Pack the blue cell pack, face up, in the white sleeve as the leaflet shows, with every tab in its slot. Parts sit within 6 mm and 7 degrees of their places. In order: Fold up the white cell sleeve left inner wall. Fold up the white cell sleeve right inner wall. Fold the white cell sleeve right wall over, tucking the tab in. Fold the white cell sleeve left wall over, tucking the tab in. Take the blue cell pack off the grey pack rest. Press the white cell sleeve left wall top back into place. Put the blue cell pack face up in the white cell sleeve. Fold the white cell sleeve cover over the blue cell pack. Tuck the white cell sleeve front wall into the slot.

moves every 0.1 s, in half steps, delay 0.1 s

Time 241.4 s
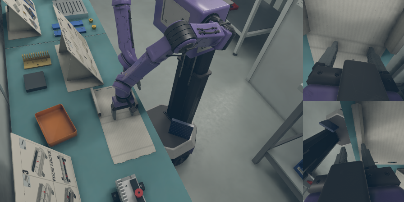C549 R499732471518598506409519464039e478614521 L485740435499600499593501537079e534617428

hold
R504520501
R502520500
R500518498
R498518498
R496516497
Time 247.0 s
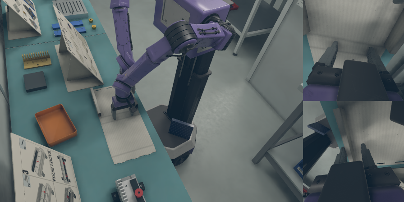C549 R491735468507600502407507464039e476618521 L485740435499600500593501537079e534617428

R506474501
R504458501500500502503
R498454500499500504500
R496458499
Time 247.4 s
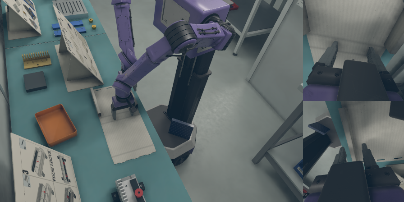C549 R493730469506600502407506464044e477613522 L485740435499600500593501537079e534617428

R491464503500500502500
R486468508500500502505
R479472513
R476474518500500502503
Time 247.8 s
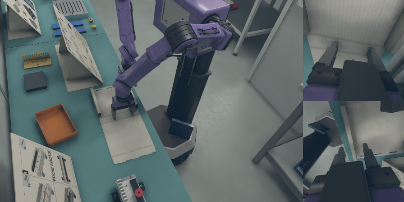C549 R491722470503600501407503464049e478606526 L485740435499600500593501537079e534617428

R471474525
R464476530500500502503
R459478535
R454482539500500502503
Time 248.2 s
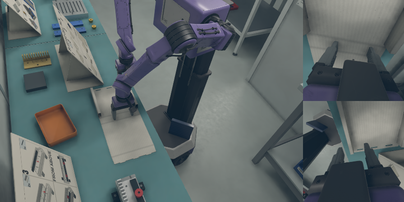C549 R487718474502600500407502464055e477603530 L485740435499600500593501537079e534617428

R450486542500500502500e476480544
R445488545e475484548
R440492550500500502500e473486550
R442496553500500502500e477488549
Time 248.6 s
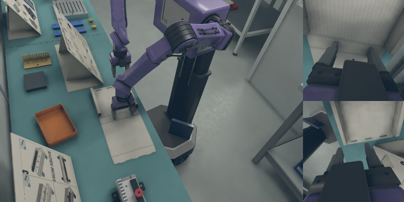C549 R479715482501600499407501464058e473599538 L485740435499600500593501537079e534617428

R456500539
R476502520502500500503
hold
hold
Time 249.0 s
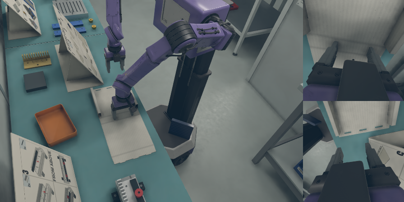C549 R472715489500600499407500463061e470597544 L485740435499600499593501537079e534617428

hold
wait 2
L500504500500502502500
L500488498
L500472498499504504500
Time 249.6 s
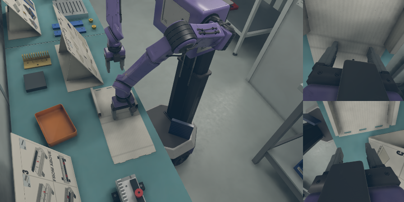C549 R472715488500600500407500464061e470597544 L485740435499600500593501537079e534616428

L502458498497504506500
R504498501 L504452501497504506500e523462498
L506452501497502506500
L506454499497502506500
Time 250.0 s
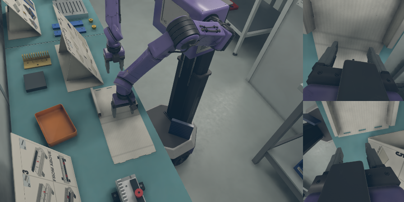C549 R472715488500600500407500464061e470597544 L486734434496600498594504535079e536611428

R498502498 L508454499
L514452502499500504500
L519452506500500502500
L527456509500500500500
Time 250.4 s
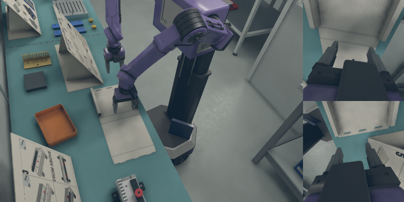C549 R472715488500600500407500463061e470597544 L487726434494600497594507534079e541604428

L532464512503498494500
L538472515506496489500
L543478518509496485500
L553482522511492482500
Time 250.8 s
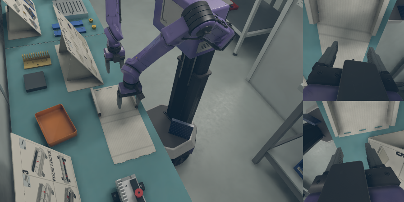C549 R472715488500600500407500463061e470597544 L492719436495600498593505535079e546599428

L560482527514488480497
L568486530518484479500
L571488533520482479500
L573492535522480480500
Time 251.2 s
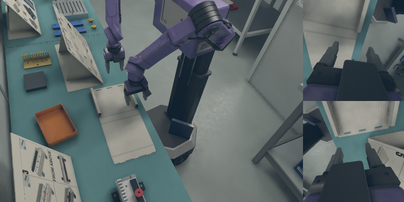C549 R472715488500600500407500463061e470597544 L503716441507599508590490542076e553597425

L571494535524478478500
L569496537525476476500e535516466
R500500502 L568498539527476476500
L568500543527476476500
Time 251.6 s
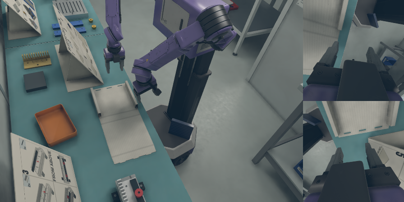C549 R472715488500600500407500463061e470597544 L514715447516596521583475550076e558598421

L567500547527476474500
L564502548527478472500
R500500500 L562504550527478472500
L560506549528478470500
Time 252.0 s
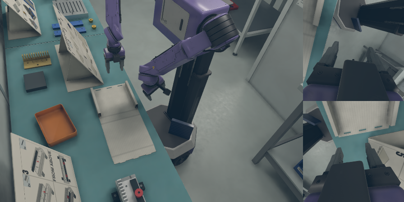C549 R472715488500600500407500463061e470597544 L526715454525589539570456555076e562602416

L558506551528480470497
L554508548528482468500
L551508544526482466500
L546512539527482464500
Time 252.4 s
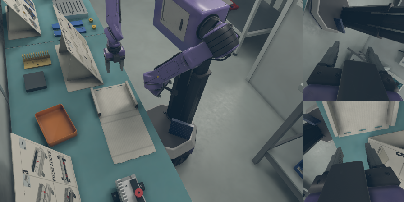C549 R472715488500600500407500463061e470597544 L536716463534576556554436554073e563608412

L542516536527482464500
L537526533527482464500
L535532531527480464500
L533538530526478466500
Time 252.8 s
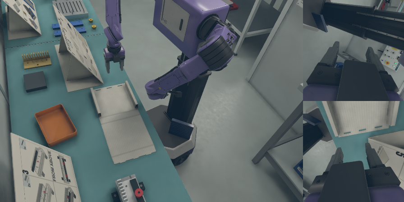C549 R472715488500600500407500463061e470597544 L543719470541557571533418547073e561618408

L532542528526478466500
L532544528524478466500
L530544526524476466497
L530542526524476466497
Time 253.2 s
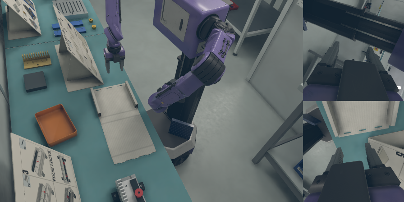C549 R472715488500600500407500463061e470597544 L550727475541533585506406534073e558636405

L530544524524474466500
L530546524524474466500
L529546521522472465500
L527548521522472465500
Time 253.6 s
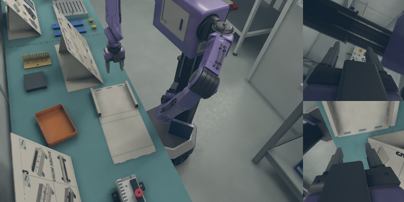C549 R472715488500600500407500463061e470597544 L554734479533514593485403520070e559649405

L527548519522472465500
L527548519520472467500
L527546519518472467500
L527544519518470467500
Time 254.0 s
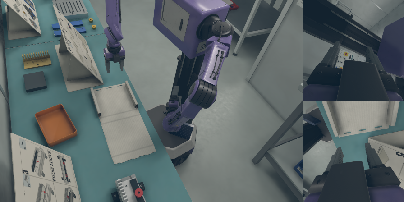C549 R472715488500600500407500463061e470597544 L559742483518495598463407502070e563665407

L529542517518470467497
L530538516518470467500
L532532516516470466500
L534528516516470466500
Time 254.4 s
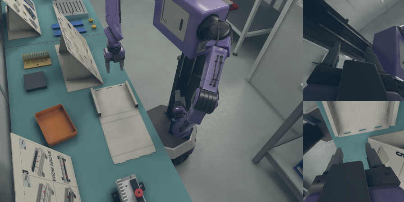C549 R472715488500600500407500463061e470597544 L564750486499482598447417484067e569678412

L536524517514470468500
L539522519514470468500
L541522520514470468500
L545520520514470468500
